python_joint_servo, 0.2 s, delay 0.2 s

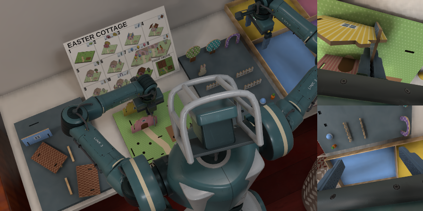R joints 109 69 -96 91 -83 102 -68, 450 -420 246, 0 0 -100, 100 0 0, 110. L joints 90 22 -107 100 -93 74 79, 419 48 53, 0 0 -100, 0 -100 0, 3. Torso joints 378. Base. Camera -360 291 1614, 45 -16 -88, -41 -91 -4
right.servo_j([1.901, 1.213, -1.677, 1.591, -1.448, 1.773, -1.187])
right.gripper.move(0.110)
left.servo_j([1.568, 0.379, -1.861, 1.752, -1.628, 1.289, 1.384])
left.gripper.move(0.003)
torso.move(0.378)
base.move(0.000, 0.000, 0.000)

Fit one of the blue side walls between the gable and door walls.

left.servo_j([1.567, 0.379, -1.863, 1.753, -1.633, 1.286, 1.387])
left.gripper.move(0.018)
